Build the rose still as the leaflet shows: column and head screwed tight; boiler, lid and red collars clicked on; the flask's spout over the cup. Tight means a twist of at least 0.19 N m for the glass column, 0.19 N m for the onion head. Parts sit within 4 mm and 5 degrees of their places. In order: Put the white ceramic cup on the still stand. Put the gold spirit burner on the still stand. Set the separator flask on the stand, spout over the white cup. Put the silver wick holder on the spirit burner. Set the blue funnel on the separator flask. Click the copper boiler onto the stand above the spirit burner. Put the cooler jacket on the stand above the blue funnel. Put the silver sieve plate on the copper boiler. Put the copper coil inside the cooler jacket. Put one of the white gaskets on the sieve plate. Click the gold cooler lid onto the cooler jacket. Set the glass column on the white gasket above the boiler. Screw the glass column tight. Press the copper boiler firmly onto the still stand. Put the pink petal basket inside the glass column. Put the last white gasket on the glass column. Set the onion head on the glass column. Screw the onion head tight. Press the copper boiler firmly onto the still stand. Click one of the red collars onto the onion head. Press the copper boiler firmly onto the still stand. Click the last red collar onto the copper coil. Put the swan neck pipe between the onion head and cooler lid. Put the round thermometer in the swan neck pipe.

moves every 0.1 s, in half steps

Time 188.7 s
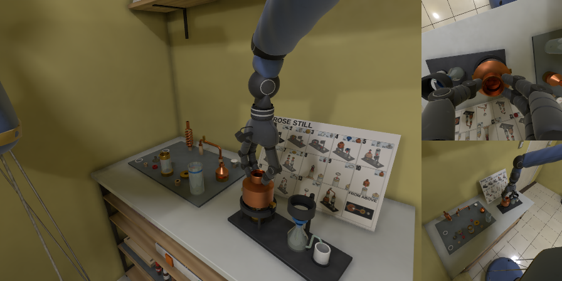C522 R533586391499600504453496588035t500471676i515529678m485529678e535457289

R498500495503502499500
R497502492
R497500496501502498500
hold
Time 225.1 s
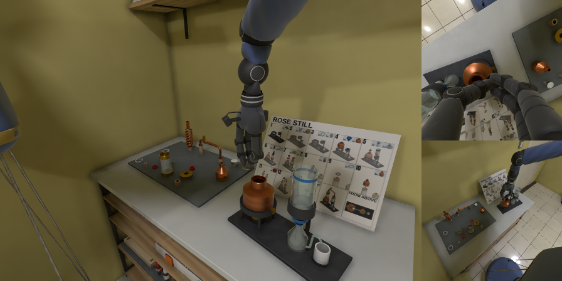C522 R528578398499600507472493596000t500491676i515505677m485507678e536452293

R523504462501500498500e488506461
R516508472
R511510478
R509506487
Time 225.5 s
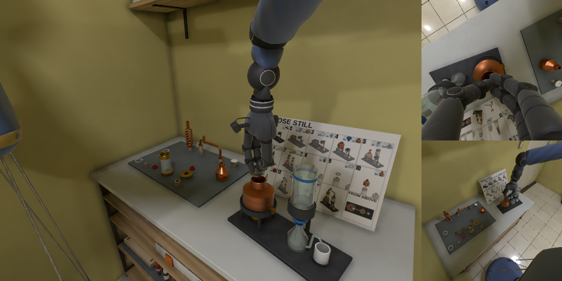C522 R532580391499600508472492596000t500491676i515505677m485507678e534453286

R504508491
R500506496
R496504498
hold
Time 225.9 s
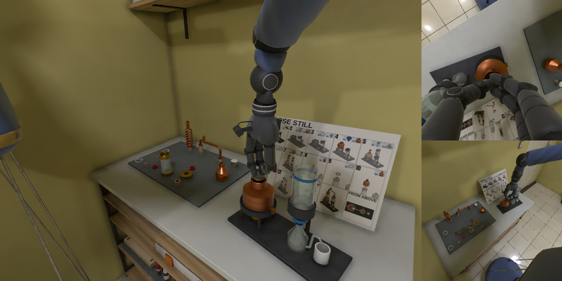C522 R533582390499600508472493596000t500491676i515505677m485507678e534453285

hold
hold
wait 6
R498500499502500501500
R500502496506500501500t500502500i500499500
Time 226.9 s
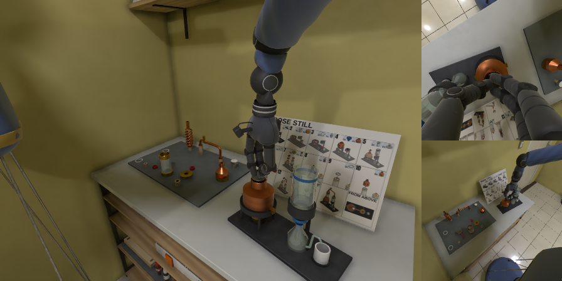C522 R533583390499600508472492596000t500491676i515505677m485507678e534454285

R501502494506500501500
R500502496
hold
R496500503
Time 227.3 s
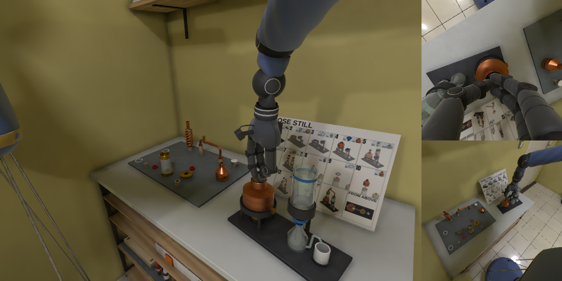C522 R534584389499599511472489595000t500491676i515506678m485507678e533455282

R496500503
R497500501
R498496499
hold
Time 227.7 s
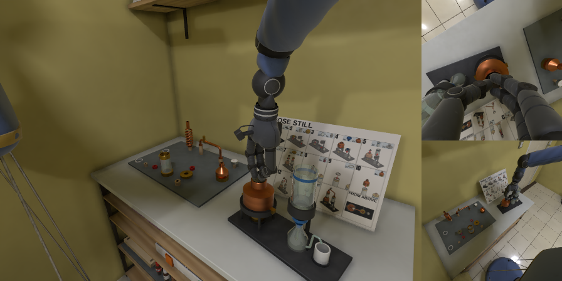C522 R534584389499599511472489595000t500491677i515506678m485507678e533455282

hold
hold
hold
hold
hold
